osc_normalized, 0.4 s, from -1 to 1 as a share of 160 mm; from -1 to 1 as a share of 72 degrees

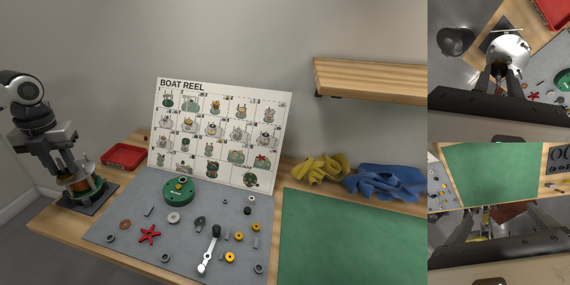R 370 -330 362, 0 0 -100, 0 -100 0, 110. L 416 475 124, 0 0 -100, 42 -91 -1, 31. Base. Head 13 36. Camera 126 20 481, 79 18 -58, 23 -97 0

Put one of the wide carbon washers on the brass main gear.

[0.000, 0.000, 0.000, 0.000, 0.000, 0.000, -1.00, 0.002, 0.000, -0.026, 0.000, 0.000, 0.000, 0.49, 0.000, 0.000, 0.000, 0.000, 0.000]
